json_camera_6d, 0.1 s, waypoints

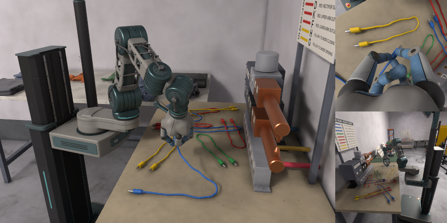R 32 113 1051, -1 68 74, 100 -4 5, 3, tips 0 -11 158, 30 0 160, 0 11 157, 23 0 98. Base. Camera 601, -2 -93 -38
{"arm": {"position": [0.032, 0.113, 1.051], "rotation": [-0.063, -0.736, 0.674, 0.998, -0.036, 0.053], "gripper": 0.003, "thumb": [0.000, -0.011, 0.158], "index": [0.030, 0.000, 0.160], "middle": [0.000, 0.011, 0.157], "ring": [0.023, 0.000, 0.098]}, "base": [0.000, 0.000, 0.000]}

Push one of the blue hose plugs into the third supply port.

{"arm": {"position": [0.062, 0.101, 1.079], "rotation": [0.216, -0.729, 0.649, 0.968, 0.074, -0.239], "gripper": 0.000, "thumb": [0.000, 0.002, 0.152], "index": [0.027, 0.000, 0.160], "middle": [0.000, -0.005, 0.147], "ring": [0.023, 0.000, 0.099]}, "base": [0.000, 0.000, 0.000]}
